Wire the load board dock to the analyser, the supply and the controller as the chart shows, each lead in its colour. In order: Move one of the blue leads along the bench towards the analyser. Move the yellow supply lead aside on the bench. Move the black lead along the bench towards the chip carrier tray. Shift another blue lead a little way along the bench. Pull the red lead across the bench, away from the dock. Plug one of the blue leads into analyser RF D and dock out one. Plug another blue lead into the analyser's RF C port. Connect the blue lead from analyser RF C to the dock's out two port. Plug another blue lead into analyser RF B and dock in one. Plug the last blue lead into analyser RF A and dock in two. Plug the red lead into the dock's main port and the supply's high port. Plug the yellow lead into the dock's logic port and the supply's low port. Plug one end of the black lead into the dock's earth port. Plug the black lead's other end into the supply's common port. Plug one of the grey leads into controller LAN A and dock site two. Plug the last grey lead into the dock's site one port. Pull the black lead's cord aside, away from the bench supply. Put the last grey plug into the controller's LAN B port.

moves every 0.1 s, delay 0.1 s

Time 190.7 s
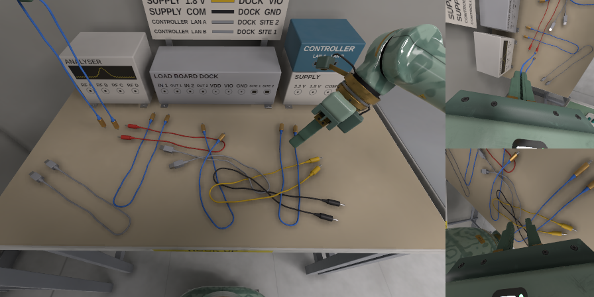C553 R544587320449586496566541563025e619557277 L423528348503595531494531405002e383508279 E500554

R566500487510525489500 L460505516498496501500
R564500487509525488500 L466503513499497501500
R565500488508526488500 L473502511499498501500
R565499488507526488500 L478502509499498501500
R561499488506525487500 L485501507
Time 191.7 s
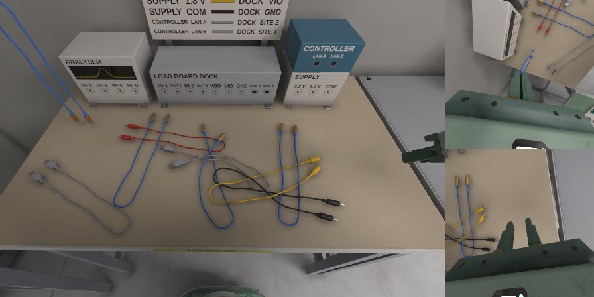C553 R599587309499591541600501501025e637527227 L401532357500596527500527404002e381513280 E500554

L500518487
L501521483
L501522477
L500521470499500500500
L500521462497501500500
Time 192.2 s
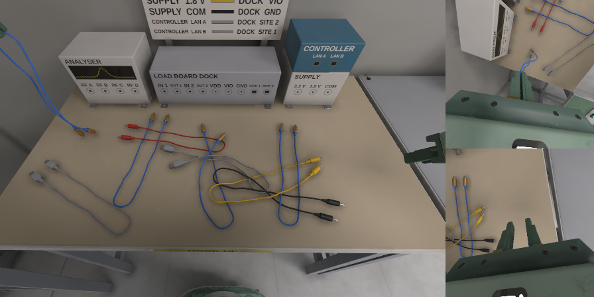C553 R600587309500591541600500500025e637527226 L401542347499596528501528404002e374519272 E500554

L501522454497500499500
L501522448497500499500
L501523445496500499500
L501526445495500499500
L501530447495500499500
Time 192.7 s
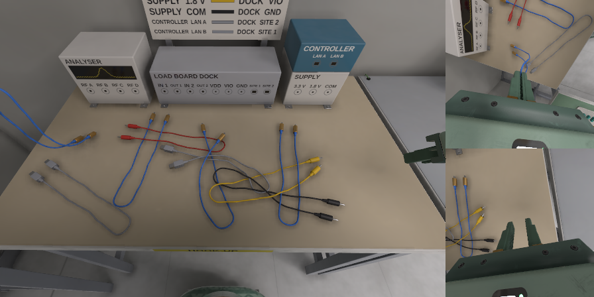C553 R600587309500591541600500500025e637527227 L401554323500597524500524403002e364527254 E500554

L501535450494500500500
L501540452494500500500
L501545455494500500500
L501547459493501499500
L500548464493501499500e501513468
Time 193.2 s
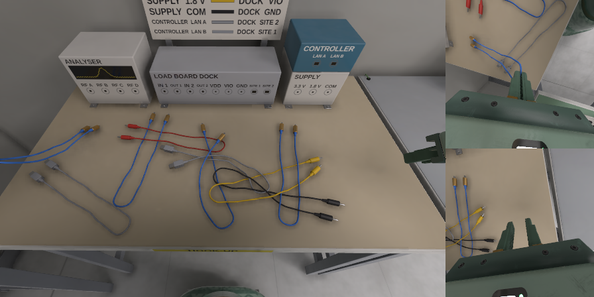C553 R600587309500591541600500500025e637527227 L401575298499599516501516401002e360536233 E500554

Re500501500 L500549469493500500500e503512474
L501547475494500500500e503508483
L501544481495500500500e503503490
Re500501501 L500540485495500500500e501503496
L500533490496500500500
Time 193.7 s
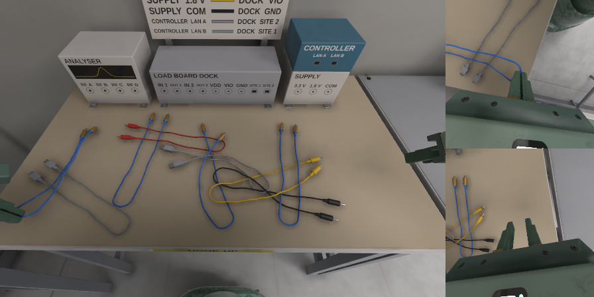C553 R600586309500591541600500500025e637527226 L401600284500600504500504400002e361540221 E500554

L500526494498500500500
L500521496498500500500
L500513499
L500508499499500500518
L500504499
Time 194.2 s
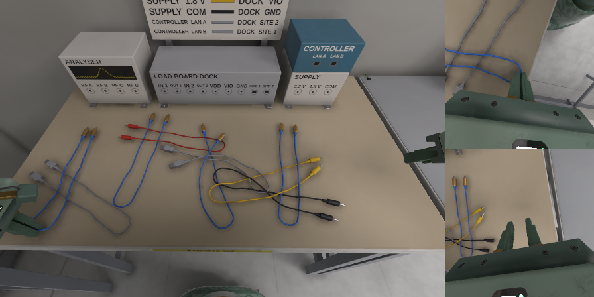C553 R600587309500591541600500500025e637527226 L401612282500600500500500400002e361541223 E500554

hold
hold
L500498500
L500494500
L500489500
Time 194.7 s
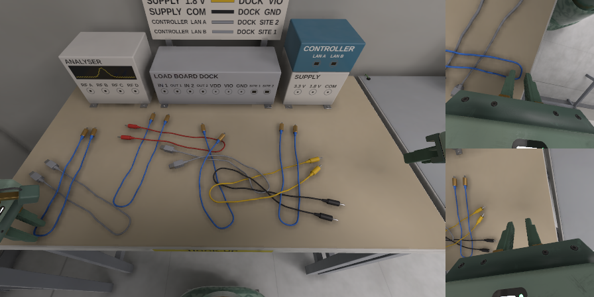C553 R600587309500591541600500500025e637527227 L401612282500600499500499400020e361541224 E500554

L500477500
L500465500
L500455501500499500500e500500496
L500451502500497499500e499500500
L499459507500490497500
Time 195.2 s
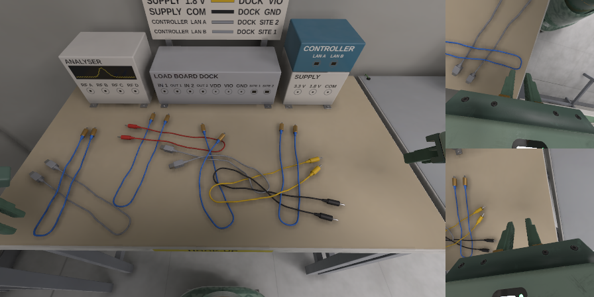C553 R600587309500591541600500500025e637527227 L401596282500600500501500400020e361540221 E500554

L499471512500481495500
L499486517501473493500
L499496520502467492500
L498500521504464492500
L498501522505463492500e499502498
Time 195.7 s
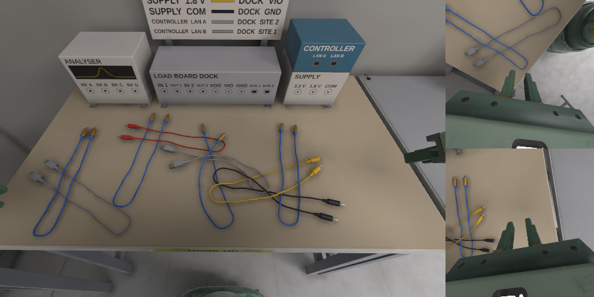C553 R600586309500591541600500500025e637527226 L401585289509600504537500407020e361539223 E500554

L499501522507464493500e500503497
L499501522508464494500e500503497
L499500522509463494500e499501497
L498500522509464495500e499500500
L498501521509466497500e499499503
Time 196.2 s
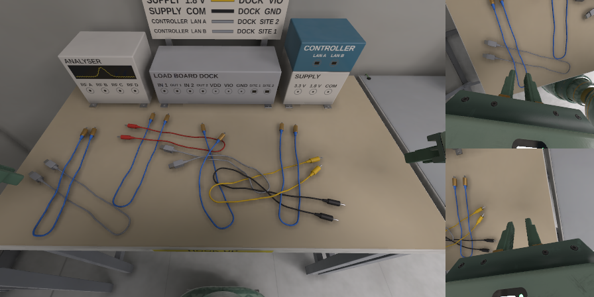C553 R600586309500591541600500500025e637527226 L400586302513596526590500456020e361539222 E500554

L499501519509468499500e498499507
L500500515507475500500e499499508
L500500510505484500500e499499506
L499500505503492500500e500499503
L500499501e500500500
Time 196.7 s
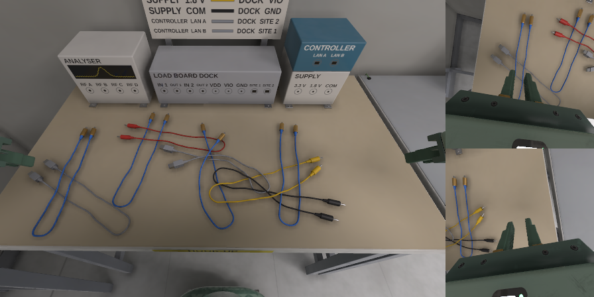C553 R600586309500591541600500500025e637527226 L400586309501592540600500498020e361538225 E500554

hold
hold
hold
hold
R490500501499500500500
R478502502497500500492
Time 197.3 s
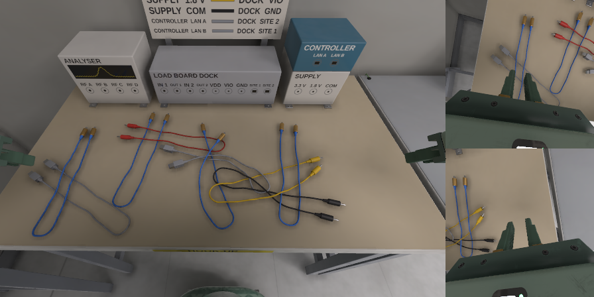C553 R599586309501591541600500500025e637527226 L400586310500591541600500500020e361538225 E500554

R461504504495499500500
R446506506494498500500
R436506507493497500500e482554574
R432506507493497499500e470547580
R431506507493497499500
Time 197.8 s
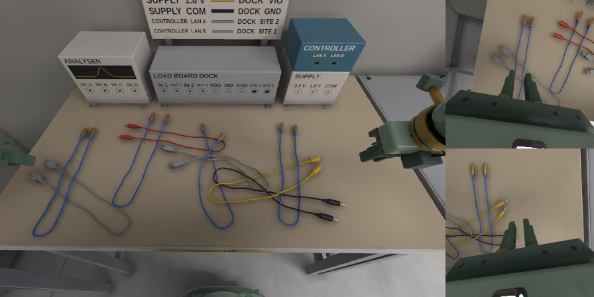C553 R574589312499595531600500503017e635546250 L400586310500591541600500500020e361538226 E500554

R431506507493497499500
R432506507492497499500
R432506506492497499500
R432506506493497500500e440504549
R432506506493497500500e438505540
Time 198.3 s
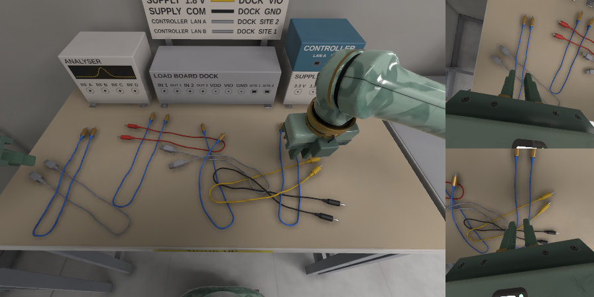C553 R539593316500598517600499508017e610555288 L400586310500591541600500500020e361538226 E500554

R432507506493498500500e436502533
R432507506493498500500e435502526
R434506505493498501500e436504518
R439506505493497501500e440504511
R454505504495498501500e454503505
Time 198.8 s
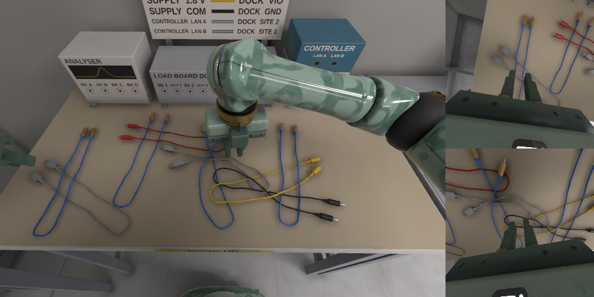C553 R504596320501600504599499512017e576556305 L400586310500591541600500500020e361538226 E500554

R470503503497499501500e470503501
R486501501
hold
R500500500
hold
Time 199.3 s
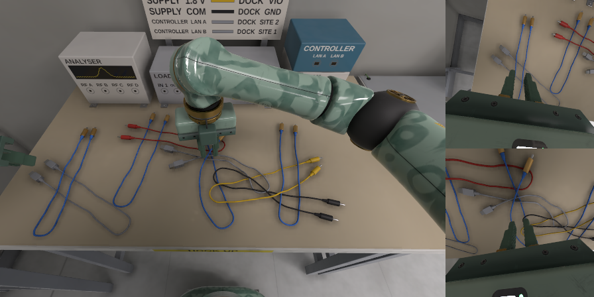C553 R493598321501600500599499514017e561557306 L400586310500591541600500500020e361538226 E500554

hold
hold
hold
R501500500
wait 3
B495500500
B483499501
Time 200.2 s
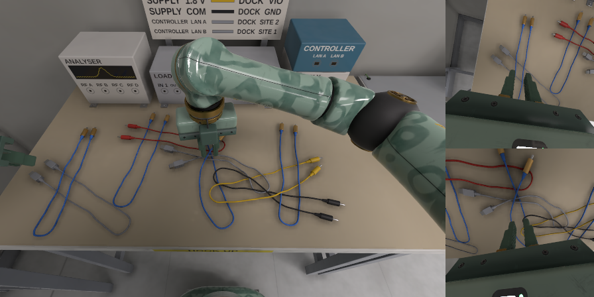C553 R493598322500600500599500514017e561557306 L400586310500591541600500500020e361538226 E500554

B469499501
R500497496 B462499501
B466499501
B480499501
hold
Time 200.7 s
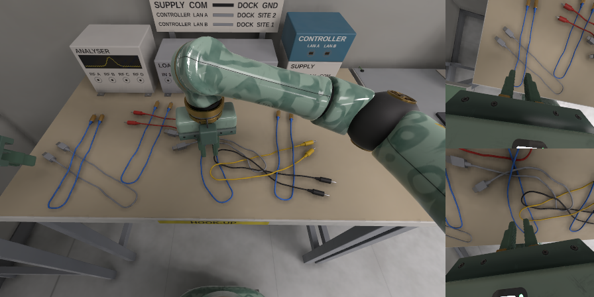C553 R493597322500600500599500514017e561557308 L400586310500591541600500500020e361538227 E500554

hold
hold
hold
hold
hold
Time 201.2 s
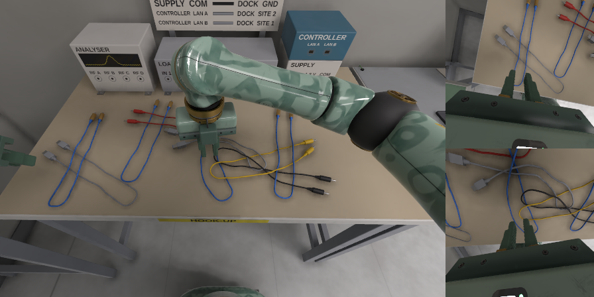C553 R493597322500600500599500514017e561557307 L400586310500591541600500500020e361538226 E500554

hold
hold
R500505499
R500513499
R501524499
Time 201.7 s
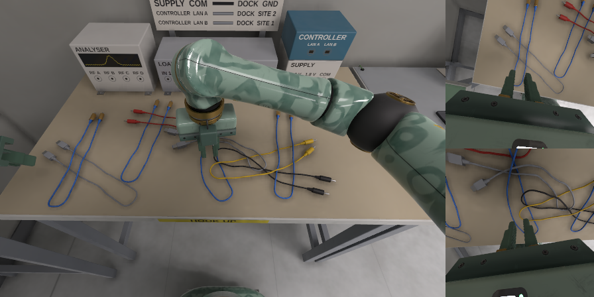C553 R493599322500600500599500514017e561558306 L400586310500591541600500500020e361538226 E500554

R501530498
R501526498
R501518499e500517493
R500509499
hold
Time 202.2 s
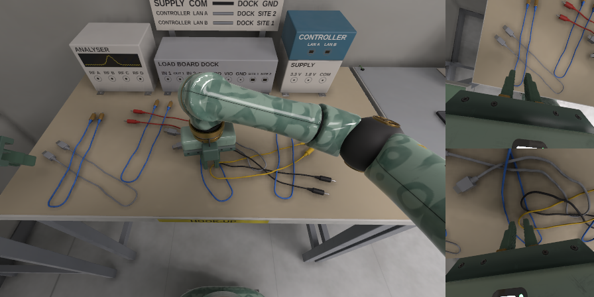C553 R493611321500600500599500513017e561567303 L400586310500591541600500500020e361538226 E500554

hold
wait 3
R501501498
R501503497
R501504496
R501504496
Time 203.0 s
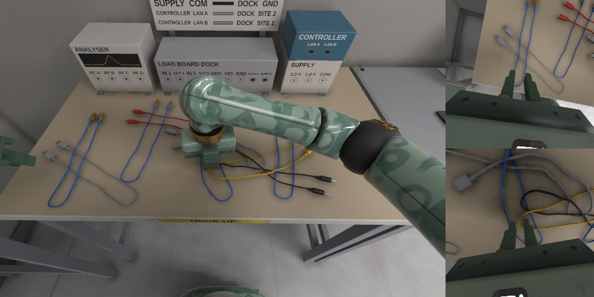C553 R493612321500600500599500514017e562568302 L400586310500591541600500500020e361538226 E500554

R501504497
R501504498
R500504499
R500504500
R500504500
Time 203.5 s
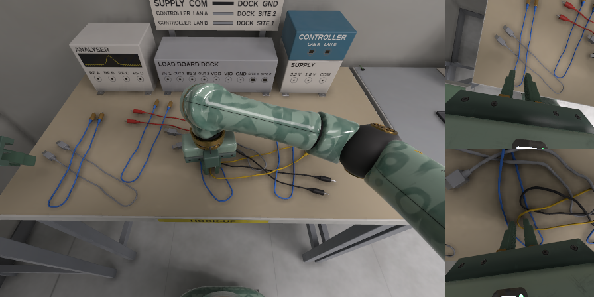C553 R494615319500600500599500513017e562570301 L400586310500591541600500500020e361538226 E500554

R500504500
R500504500
R500503499
R500503499
R500504499
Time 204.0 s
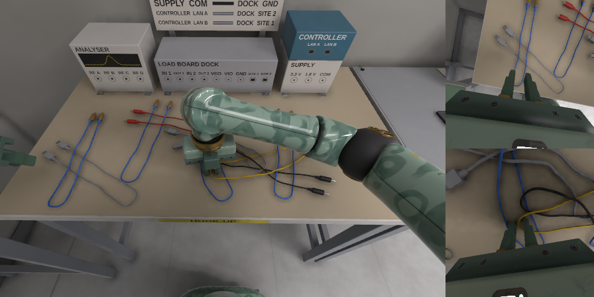C553 R493617320500600500599500514017e562571301 L400586310500591541600500500020e361538226 E500554

R500500499
hold
R500500499500500500500
hold
hold
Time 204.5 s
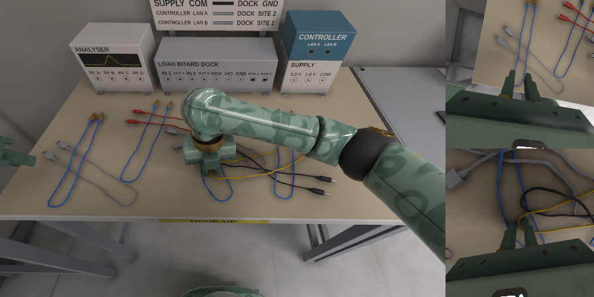C553 R493617319500600500599500514017e562571301 L400587310500591541600500500020e361538226 E500554

hold
R501500500500500500484
hold
hold
hold
hold
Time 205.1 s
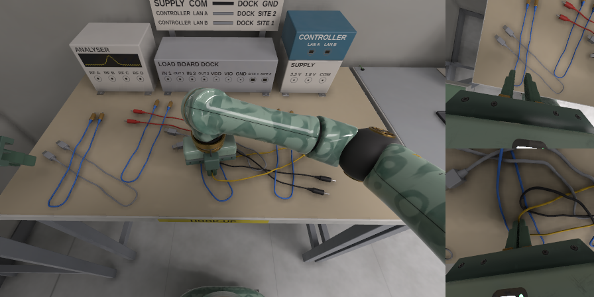C553 R494617320500600501599500513002e562571301 L400586310500591541600500500020e361538226 E500554

hold
R500497499
R500493499
R503485500
R506478501501500500500
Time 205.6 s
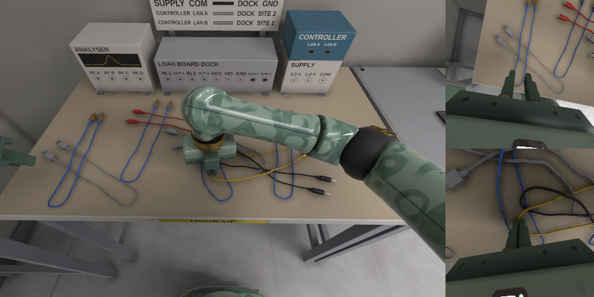C553 R494615319500600500599500513002e562570301 L400586310500591541600500500020e361538226 E500554

R511469502502500500500
R516461503504500500500
R520453503505500500500e520466509
R521448503506500500500e519462508
R520443504506500499500e518455507
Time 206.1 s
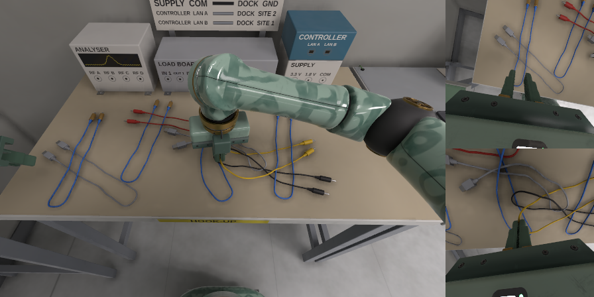C553 R500598320499600506599500513002e570558305 L400586310500591541600500500020e361538226 E500554

R518441504506500499500e515450505
R516439503507501500500e515449501
R516440502507501500500e513451498
R515442502507500499500
R514448502506500499500
